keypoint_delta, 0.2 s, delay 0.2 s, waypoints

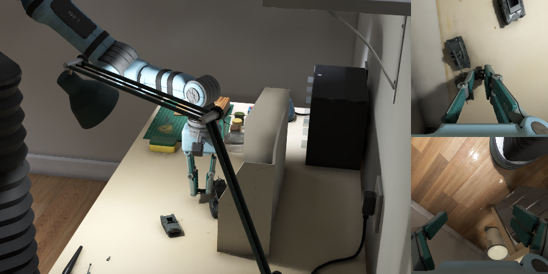R -652 693 916, 0 100 0, 82 0 57, 120. L 6 753 1385, 1 100 0, -99 1 13, 20. Camera 793, 1 41 91, 100 -2 0

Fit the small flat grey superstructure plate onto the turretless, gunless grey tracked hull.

R500500500 L501479500504500499493501500
